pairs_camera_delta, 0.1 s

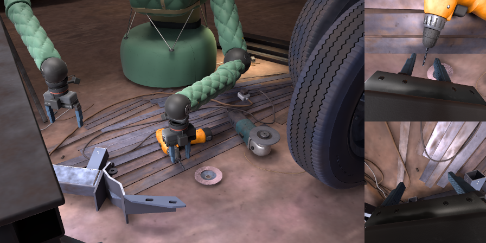R -432 -1 1421, 3 84 53, 95 14 -28, 110. L -7 127 1381, 4 85 53, 93 -23 30, 46. Camera 909, -3 -85 -53

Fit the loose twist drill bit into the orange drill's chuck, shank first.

R: position x=+0 y=+0 z=+0 rotation rx=+0.0 ry=+0.0 rz=+0.1 | L: position x=+1 y=-33 z=-32 rotation rx=+0.1 ry=+0.0 rz=+0.0 grip=+10
